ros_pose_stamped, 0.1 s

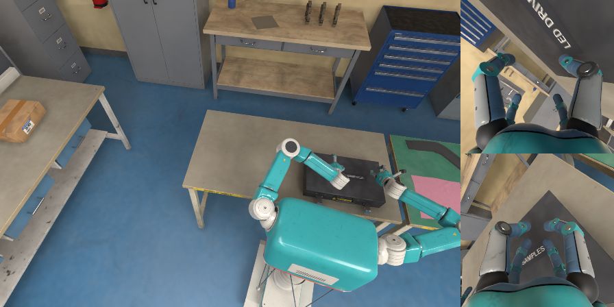R 519 -283 164, 81 10 -58, -58 -7 -82, 32, tips 0 -23 123, 23 0 123, 0 23 123, -23 0 123. L 490 -29 163, 81 9 -57, -57 -7 -82, 89, tips 0 51 123, 51 0 123, 0 -51 123, -51 0 123. Base. Camera -424 270 1360, 55 18 -82, 31 -95 1
right_pose: {position: {x: 0.5194, y: -0.2830, z: 0.1637}, orientation: {x: -0.664, y: 0.591, z: -0.304, w: 0.343}}
right_gripper: {position: 0.0322}
right_thumb: {thumb_x: 0.0000, thumb_y: -0.0227, thumb_z: 0.1230}
right_index: {index_x: 0.0229, index_y: 0.0000, index_z: 0.1229}
right_middle: {middle_x: 0.0000, middle_y: 0.0229, middle_z: 0.1232}
right_ring: {ring_x: -0.0232, ring_y: 0.0000, ring_z: 0.1234}
left_pose: {position: {x: 0.4905, y: -0.0287, z: 0.1627}, orientation: {x: -0.662, y: 0.591, z: -0.308, w: 0.344}}
left_gripper: {position: 0.0891}
left_thumb: {thumb_x: 0.0000, thumb_y: 0.0512, thumb_z: 0.1235}
left_index: {index_x: 0.0514, index_y: 0.0000, index_z: 0.1232}
left_middle: {middle_x: 0.0000, middle_y: -0.0513, middle_z: 0.1233}
left_ring: {ring_x: -0.0513, ring_y: 0.0000, ring_z: 0.1231}
base: {forward: 0.0000, left: 0.0000, turn_left: 0.000}

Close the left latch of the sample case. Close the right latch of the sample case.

right_pose: {position: {x: 0.5197, y: -0.2828, z: 0.1640}, orientation: {x: -0.664, y: 0.591, z: -0.304, w: 0.343}}
right_gripper: {position: 0.0323}
right_thumb: {thumb_x: 0.0000, thumb_y: -0.0223, thumb_z: 0.1229}
right_index: {index_x: 0.0230, index_y: 0.0000, index_z: 0.1228}
right_middle: {middle_x: 0.0000, middle_y: 0.0230, middle_z: 0.1232}
right_ring: {ring_x: -0.0231, ring_y: 0.0000, ring_z: 0.1235}
left_pose: {position: {x: 0.4909, y: -0.0287, z: 0.1630}, orientation: {x: -0.662, y: 0.590, z: -0.308, w: 0.344}}
left_gripper: {position: 0.0894}
left_thumb: {thumb_x: 0.0000, thumb_y: 0.0514, thumb_z: 0.1235}
left_index: {index_x: 0.0513, index_y: 0.0000, index_z: 0.1232}
left_middle: {middle_x: 0.0000, middle_y: -0.0513, middle_z: 0.1236}
left_ring: {ring_x: -0.0513, ring_y: 0.0000, ring_z: 0.1234}
base: {forward: -0.0115, left: 0.0000, turn_left: 0.000}
